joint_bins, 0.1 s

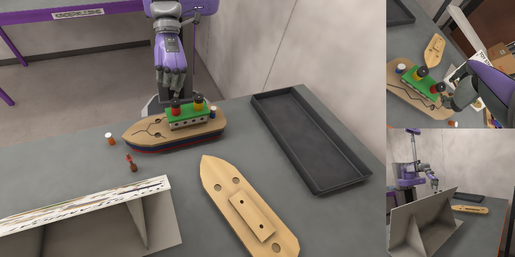R joints 6 92 27 1 -54 -17, 667 -55 208, 2 -16 -99, 99 13 0, 21, tips 15 20 122, 15 75 123, 6 36 87, -9 31 78, -18 32 70. Torso joints 709. Base. Camera 1102 -80 574, -61 11 -79, 17 99 1

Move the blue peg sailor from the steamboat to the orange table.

114 126 127 104 128 147 56 128 128 128 128 128 128 128 128 128 128 128 128 128 128 128 128 128 128 128
